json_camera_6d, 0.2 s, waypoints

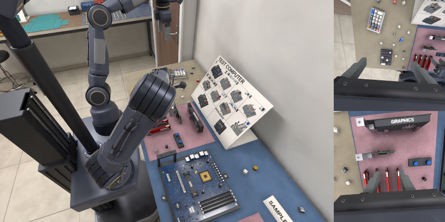R 15 -3 876, 17 62 76, 31 70 -64, 47. L -15 -410 908, 2 67 74, 32 70 -64, 110. Base. Camera 770, -2 -67 -74
{"right": {"position": [0.015, -0.003, 0.876], "rotation": [0.934, -0.350, 0.071, 0.312, 0.702, -0.641], "gripper": 0.047}, "left": {"position": [-0.015, -0.410, 0.908], "rotation": [0.946, -0.254, 0.200, 0.322, 0.696, -0.641], "gripper": 0.110}, "base": [0.000, 0.000, 0.000]}

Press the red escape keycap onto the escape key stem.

{"right": {"position": [0.057, 0.037, 0.839], "rotation": [0.943, -0.318, 0.102, 0.306, 0.699, -0.647], "gripper": 0.047}, "left": {"position": [-0.015, -0.410, 0.908], "rotation": [0.946, -0.254, 0.200, 0.322, 0.697, -0.640], "gripper": 0.110}, "base": [0.000, 0.000, 0.000]}
